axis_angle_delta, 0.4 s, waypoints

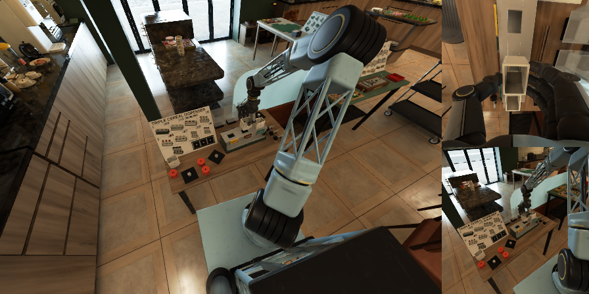R 688 -219 225, 4 2 -100, 99 11 5, 44, tips 0 -35 175, 30 32 178, 0 32 178, -30 33 178. Base. Camera 11 181 938, 57 -18 -80, -30 -96 0

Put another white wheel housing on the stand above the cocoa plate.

position: 0.1 -1.5 -1.0; rotation: -0.93 -0.35 0.11 0.6; gripper: 3.0; thumb: 0.0 2.3 -0.8; index: 0.0 -1.4 -0.3; middle: 0.0 -1.4 -0.3; ring: 0.0 -1.4 -0.3
base: 0.0 0.0 0.0
